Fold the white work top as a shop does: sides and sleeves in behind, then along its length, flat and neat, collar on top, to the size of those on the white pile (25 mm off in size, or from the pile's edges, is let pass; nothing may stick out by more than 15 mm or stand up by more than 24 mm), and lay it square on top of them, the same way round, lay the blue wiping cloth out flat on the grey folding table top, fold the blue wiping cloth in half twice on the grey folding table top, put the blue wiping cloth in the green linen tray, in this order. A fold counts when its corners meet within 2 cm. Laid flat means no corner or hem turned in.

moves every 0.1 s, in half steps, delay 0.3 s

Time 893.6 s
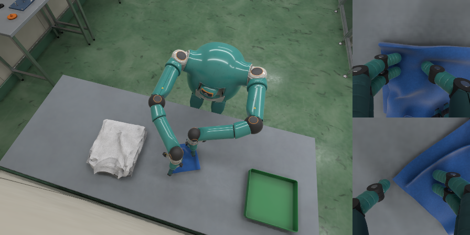C562 R496802321496600494553507585064t500459645i512540647m488540647e472733394 L523804351500600500518500402030t500524645i512477646m488477646e595726356

R494502492
R494500492497500502500 Lm500500501
R494498492
R494498492 Li500499501
R494500492498500501500
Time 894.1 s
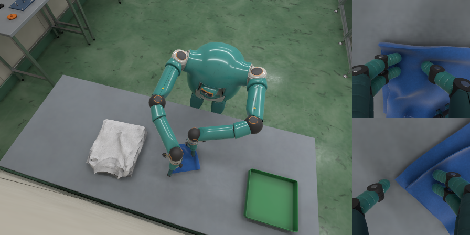C562 R496803320495600493553508585064t500459645i512540647m488540647e473733393 L523804351500600500518500402030t500524645i512477646m488477646e595726356

R493500490497500502500
R493500490497500502500
R493498490
R494498492497500502500
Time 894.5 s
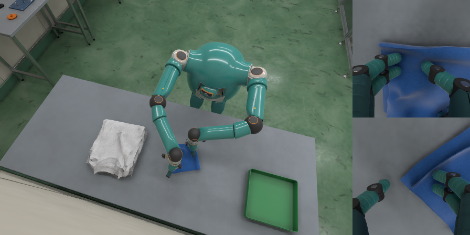C562 R495802319495600492552510585064t500459645i512540647m488540647e474733393 L523804351500600500518500402030t500524645i512477647m488477647e595726356

R494500492
R494500492
R494500492498500501500
hold
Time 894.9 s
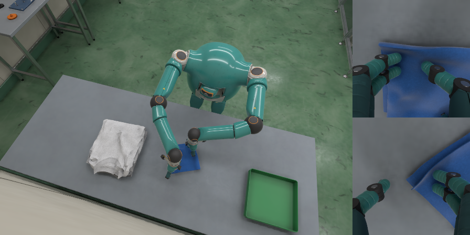C562 R493802316493599490552512584064t500459645i512540647m488540647e475733393 L523804351500600500518500402030t500524645i512477647m488477647e595726356

R498500497
hold
hold
hold
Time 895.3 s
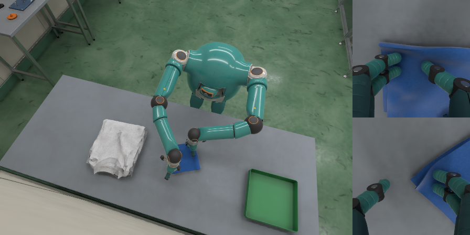C562 R492802315493599489552514584064t500459645i512540647m488540647e476733392 L523804351500600500518500402030t500524645i512477647m488477647e595726356

R498500497498500501500
R494500492497500502500
R493498490497500502500m500500499
R494500492497500502500 Lm500500499
R494500492497500502500
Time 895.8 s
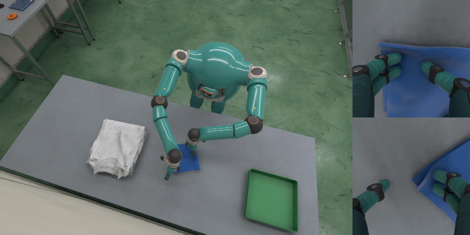C562 R492802314492599488552514584064t500459645i512540647m488540647e476733392 L523804351500600500517500402030t500524645i512477647m488477647e595726356

R493500490497500502500
R492498491m500500501 Li500498500
R493500493497500502500 Lm500500501
R494500492
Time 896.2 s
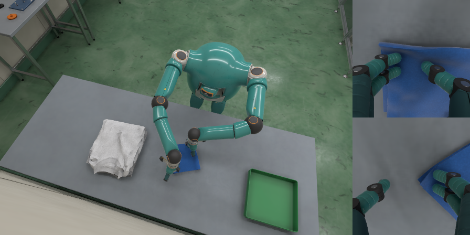C562 R491802312491599486552517584064t500459645i512540647m488541646e477734392 L523804351500600500518500402030t500524645i512477647m488477646e595726356

R493500490497500502500m500499500
R493500490497500502500
R493500493497500502500
R493500493496500501500
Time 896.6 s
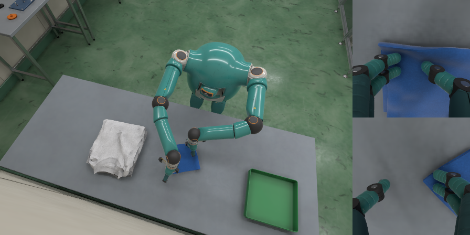C562 R489802311489598484552519583065t500459645i512540647m488541647e477734392 L523804351500600500518500402030t500524645i512477646m488477647e595726356

R493500493497500502500
R493500493497500502500 Li500499501
R494496492497500502500
R492492491495500503500
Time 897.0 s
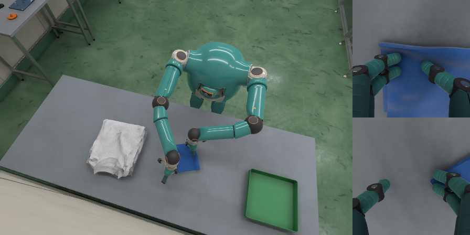C562 R487801309488597481552522583064t500459645i512540647m488540647e478734392 L523804351500600500517500402030t500524645i512477646m488477647e595726356

R494488492495500503500
R495482496495500503500 L500496500
R497478499 L500490500
R499472503498500501500 L500484500
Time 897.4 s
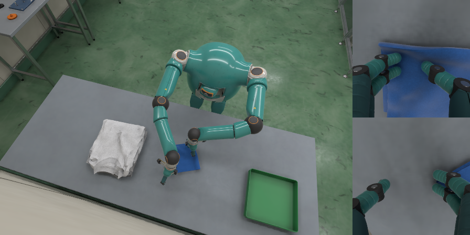C562 R486800307486597478551526582064t500459645i512540647m488540647e478733392 L523804351500600500517500402030t500524645i512477647m488477647e595726356

R504468507498500501500 L500478500i500500499
R510462518 L500468500
R510456529502500499500 L498458501
R512452535503500498500e471458517 L498452501
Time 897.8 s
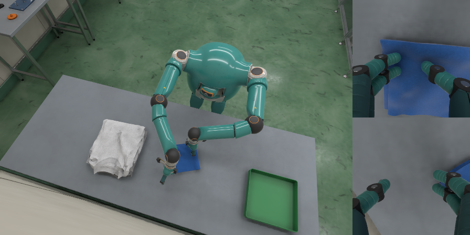C562 R485795307485596476551528581064t500459645i512540647m488540647e476731392 L523801351500600500517500402030t500524645i512476647m488477647e595725356

R513454534505500497500 L500454500
R508472523 L502470499
R504492509
L499500498
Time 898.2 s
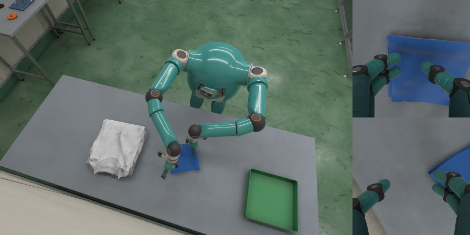C562 R488785313485596477551528582064t500459645i512540647m488540647e470723395 L523792351499600499517499402030t500524645i512477646m488477647e596720356

hold
hold
hold
hold
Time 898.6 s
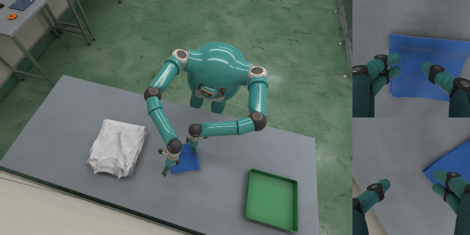C562 R489783315486597478551526582064t500459645i512540647m488540647e468720397 L523790351500600500518500402030t500524645i512477646m488477647e596718356

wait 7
R497500509498498501500 L496504498t500502500i500499500m500498500
R496500522494496502500 L493508493500502500500t500505500i500496500m500495500
R490498536491494504500 L488516489500504500500t500505500i500495500m500495500
R490498546489494505500 L482520488500504500500
R492498549489492505500 L481522486500504500500t500506500i500494500m500494500
